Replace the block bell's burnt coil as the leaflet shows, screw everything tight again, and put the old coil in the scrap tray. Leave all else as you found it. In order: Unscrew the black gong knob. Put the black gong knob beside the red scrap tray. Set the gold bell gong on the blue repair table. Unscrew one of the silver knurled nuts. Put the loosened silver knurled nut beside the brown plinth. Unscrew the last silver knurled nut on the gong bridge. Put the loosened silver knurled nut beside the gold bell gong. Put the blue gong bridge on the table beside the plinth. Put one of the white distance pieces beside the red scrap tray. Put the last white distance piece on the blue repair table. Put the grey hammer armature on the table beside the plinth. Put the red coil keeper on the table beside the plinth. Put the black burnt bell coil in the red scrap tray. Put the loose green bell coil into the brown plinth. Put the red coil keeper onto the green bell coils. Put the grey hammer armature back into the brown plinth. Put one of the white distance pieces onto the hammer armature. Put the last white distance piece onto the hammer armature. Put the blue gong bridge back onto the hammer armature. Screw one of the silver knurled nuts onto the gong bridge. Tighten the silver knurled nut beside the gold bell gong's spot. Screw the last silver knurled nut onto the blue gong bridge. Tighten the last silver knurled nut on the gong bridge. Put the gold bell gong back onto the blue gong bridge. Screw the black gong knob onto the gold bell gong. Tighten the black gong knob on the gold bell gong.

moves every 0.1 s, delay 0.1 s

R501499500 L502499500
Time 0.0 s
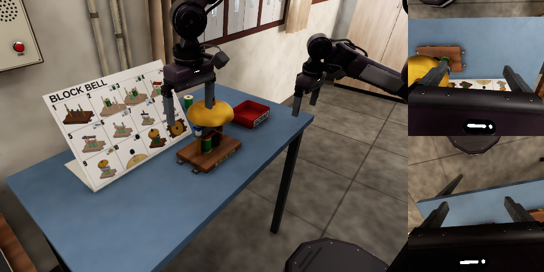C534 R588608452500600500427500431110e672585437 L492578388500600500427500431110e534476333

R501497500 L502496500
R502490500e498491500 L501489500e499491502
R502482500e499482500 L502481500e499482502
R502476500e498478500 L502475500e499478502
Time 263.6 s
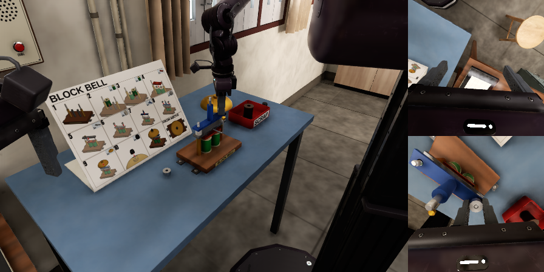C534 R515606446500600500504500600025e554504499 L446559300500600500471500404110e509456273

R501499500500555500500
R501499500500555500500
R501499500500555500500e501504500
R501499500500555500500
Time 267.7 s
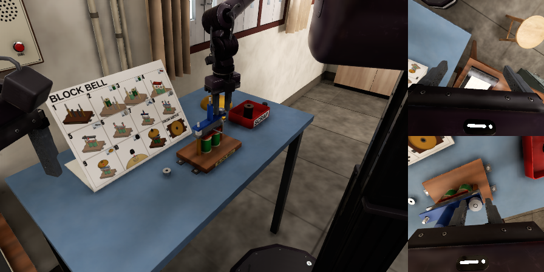C534 R515606445500600500576500565036e555506499 L446559300500600500471500404110e509456274

R501500501500444500500e494493499
R501500500500444500500
R501500500500444500500
R501499500499444500500e494492498
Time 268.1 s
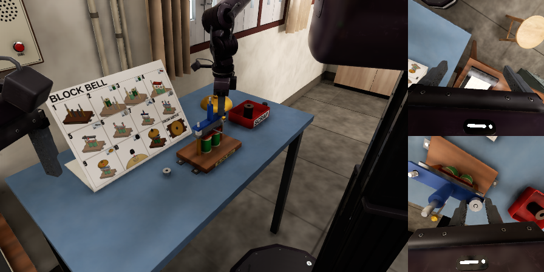C534 R515606446500600500502500600036e553503499 L446559300500600500471500404110e509456274

R501499500499444500500
R501500500500444500500
R502500500500445500500e493492498
R502499501500445500480
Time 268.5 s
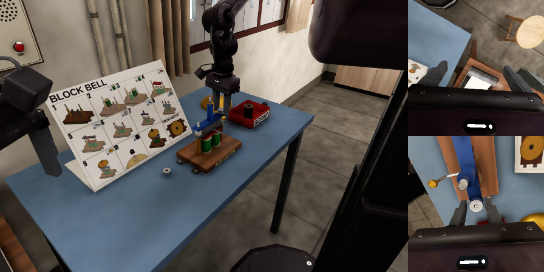C534 R515606445500600500426500567036e551500498 L446559300500600500471500404110e509456274

R501499500500444500500
R501499500499448500500e493490497
R501499501499468500500
R501499501500492500500
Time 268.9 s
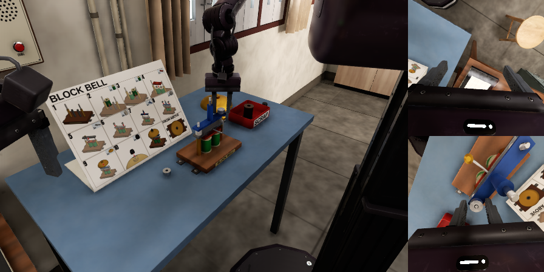C534 R515606445500600500400500491029e549496497 L446559300500600500471500404110e509456274

R502500501500522500500
R502500501500546500500
R502500501500556500500
R502500501500557500500
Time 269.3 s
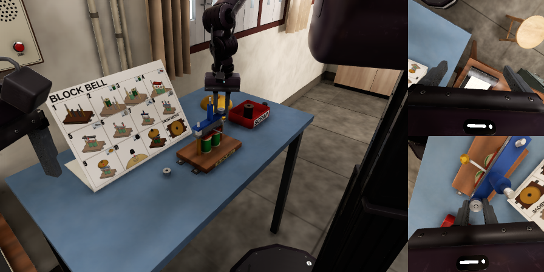C534 R515606446500600500401500516025e550497498 L446559300500600500471500404110e509456274

R502500501500556500500e502506500
R502500501500557500500
R502500501500557500500
R502500500500557500500
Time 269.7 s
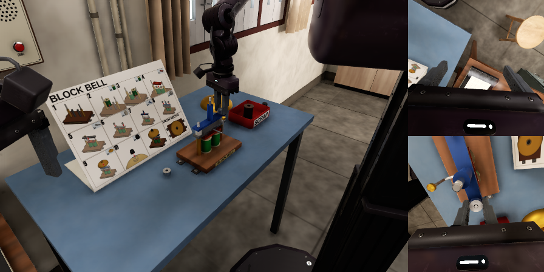C534 R515606446500600500448500586025e552500499 L446559300500600500471500404110e509456273

R502500500500557500500
R502500500500557500500
R502500500500557500500e500506498
R502500500500557500500
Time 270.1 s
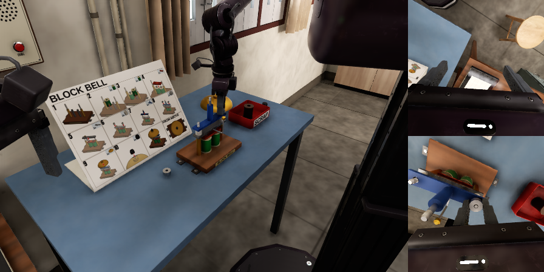C534 R515606446500600500532500595025e555505499 L446559300500600500471500404110e509456273

R502500500500556500500
R502500499500556500500
R502500499500557500500
R502500499500557500500e500505499
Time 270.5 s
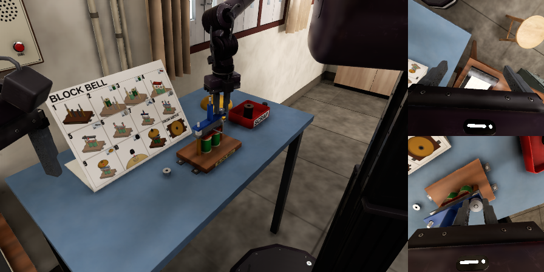C534 R515606446500600500593500537025e557508499 L446559300500600500471500404110e509456273

R502500499500557500500
R502500499500557500500
R502500500500558500500
R502500500499558500500e501505498
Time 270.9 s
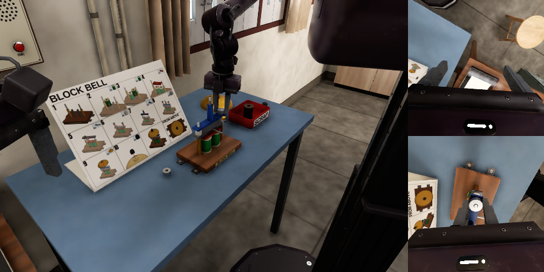C534 R515606445500600500589501454025e558510499 L446559300500600500471500404110e509456273

R502500500499557500500
R502500500500554500500
R502500500500534500500
R501500499500513500500
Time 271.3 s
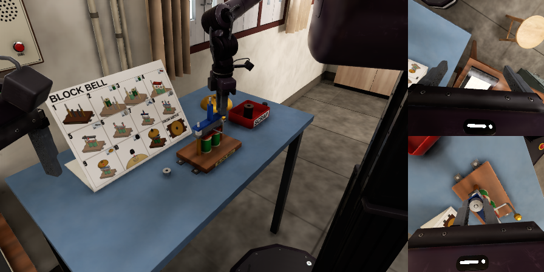C534 R515606446500600500525500403026e559513499 L446559300500600500471500404110e509456273

hold
hold
R501500500499522500500
R500499500499543500500
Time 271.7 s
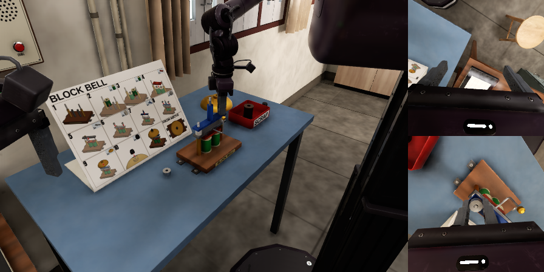C534 R515606446500600501513501401024e559513499 L446559300500600500471500404110e509456274

R501499500500550500500e500503499
R501500500500549501500
R501500500500532501500
R501500500500512500500
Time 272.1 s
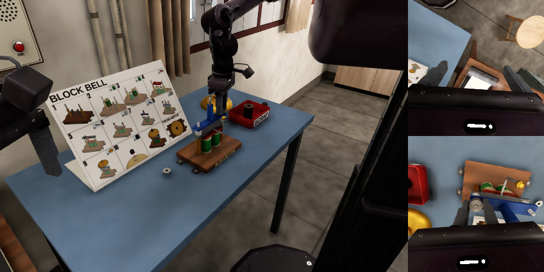C534 R515606446500600500448500414026e561515499 L446559300500600500471500404110e509456274

hold
hold
R501500501500500500516
hold
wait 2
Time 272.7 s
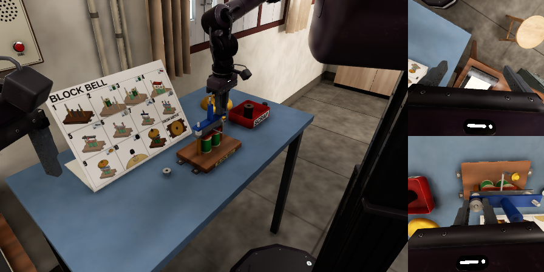C534 R515606446500600500440500420024e561515499 L446559300500600500471500404110e509456274

hold
hold
R502497500500498500475
R502485500500490500500
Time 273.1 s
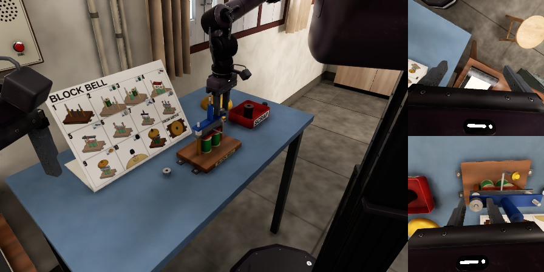C534 R515607446500600500440500420040e561515499 L446559300500600500471500404110e509456274

R502473500500481500500e495483504
R501467500500476500515e492474505
R500464498500473500500e489468504
R496462494500466500500e482462500
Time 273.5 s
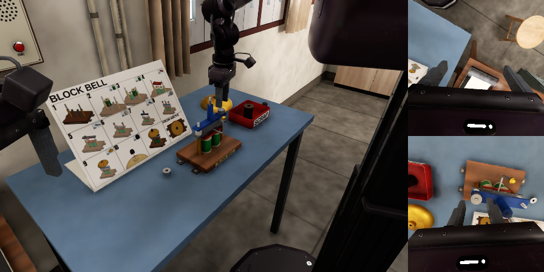C534 R515597446500600500461500408040e560509500 L446559300500600500471500404110e509456274

R490463488500458500500e475458495
R480475479500453500505e461456484 Le498499502
R471490473500451499496e454466475
R465504470501454499500e453485469
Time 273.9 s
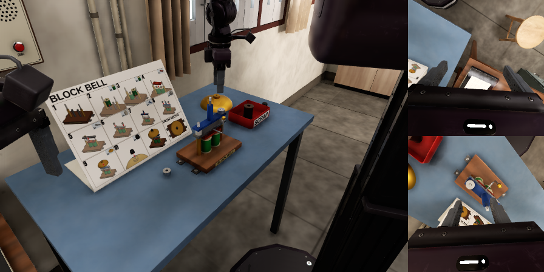C534 R510582440499600500521500402055e549491498 L446559300500600500471500404110e509456274

R464515468500458500500e457501466
R465521469500462501500e461508463
R467522470500464501500e465511463
R469525470499464500500e469516461
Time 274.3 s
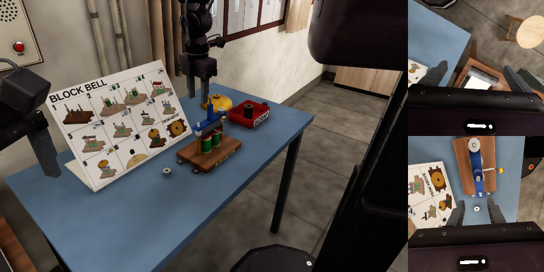C534 R494588426500600501576500435043e530488483 L446559300500600500471500404110e509456274

R469529470499463500500e472516458 Le497501503
R471535472500461501500e476517456
R474539476500460501500e481517456
R479544481499460501500e485519457
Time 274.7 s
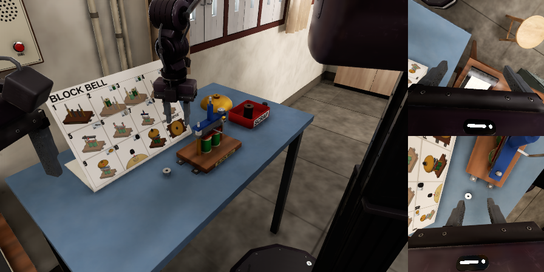C534 R479601413501600500599499487043e518495464 L446559300500600500471500404110e509456274

R483546485499460501500
R489548489500460501500
R494547493499464501500e501537469
R498539497499475501500e507538481
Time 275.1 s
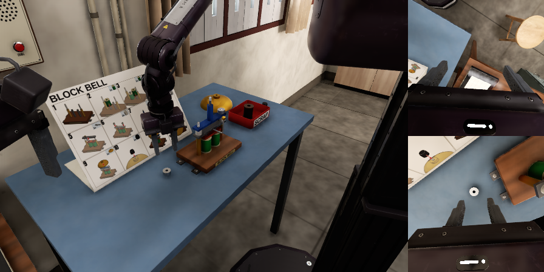C534 R471621405501600501588499547043e513504446 L446559300500600500471500404110e509456274

R502529501500486501500e507530487
R503515501500494501500
hold
hold
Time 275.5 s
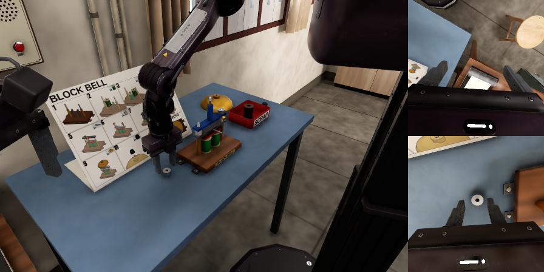C534 R470634404500600500573500569043e515516440 L446559300500600500471500404110e509456274

hold
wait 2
R502500502
hold
hold
